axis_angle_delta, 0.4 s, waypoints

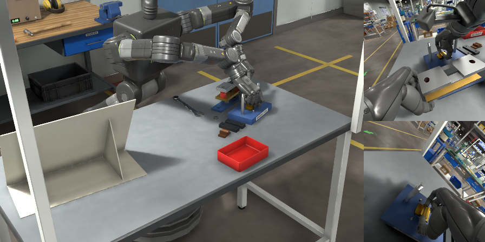R 566 1 30, 0 0 -100, 100 2 0, 15, tips 18 26 107, 17 66 108, 6 45 63, -10 43 56, -22 42 51. L 439 130 39, 0 -42 -91, -100 0 0, 32, tips 17 -13 125, 15 -76 125, 6 -45 63, -10 -44 56, -22 -42 51. Base. Camera 1408 -1533 909, -54 69 -47, 80 60 -4

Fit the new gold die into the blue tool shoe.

right position: -0.1 0.0 -0.3; rotation: -0.92 0.20 -0.33 0.1; gripper: 0.0; thumb: 0.1 0.9 -0.4; index: 0.2 -1.0 -0.4; middle: 0.0 -0.1 0.0; ring: 0.0 0.0 0.0; little: 0.1 -0.1 0.0
left position: 0.0 0.0 0.1; gripper: 1.7; thumb: 0.2 -1.3 -0.2; index: 0.1 1.3 -0.2; middle: 0.0 0.0 0.0; ring: 0.0 0.0 0.0; little: 0.0 0.1 0.1
base: 0.0 0.0 0.0
